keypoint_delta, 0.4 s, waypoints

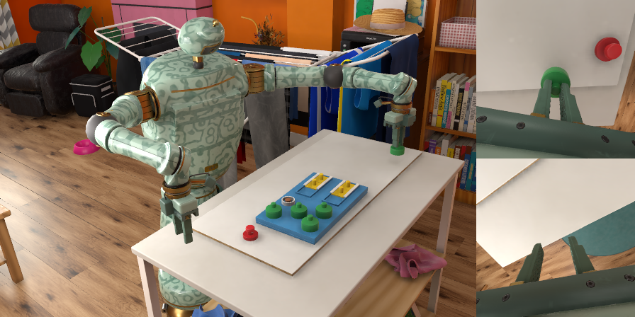R -181 680 999, 0 100 0, 55 0 -83, 41. L 525 697 1522, 1 100 0, 83 -1 56, 14. Base. Camera 786, -3 43 90, 100 6 0

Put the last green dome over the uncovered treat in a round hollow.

R500500500 L376478418486501491510501507 B500500500
